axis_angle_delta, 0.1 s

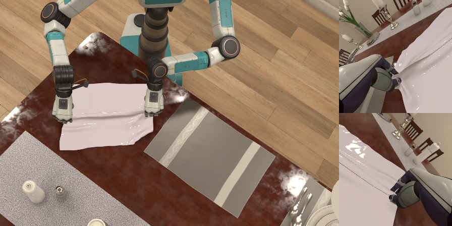R 526 -459 16, 1 -1 -100, 98 -19 1, 0, tips 15 36 122, 21 52 120, 4 49 124, -13 48 120, -28 51 106. L 546 -130 52, 0 0 -100, -98 19 0, 0, tips 18 -45 121, 21 -60 122, 4 -50 124, -12 -49 119, -28 -52 107. Camera 1191 -333 1557, -38 18 -91, 17 98 12

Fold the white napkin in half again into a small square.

right position: -0.1 0.0 -0.2; rotation: 0.02 0.97 -0.23 0.1; thumb: 0.2 1.3 -0.5; index: 0.0 -0.6 -0.2; middle: 0.0 -0.5 -0.3; ring: 0.0 0.0 0.0; little: 0.0 0.0 0.0
left position: 0.0 0.0 0.0; thumb: -0.1 -0.9 -0.4; index: 0.0 0.3 0.0; middle: 0.1 0.6 -0.2; ring: 0.0 0.0 0.0; little: 0.0 0.0 0.0
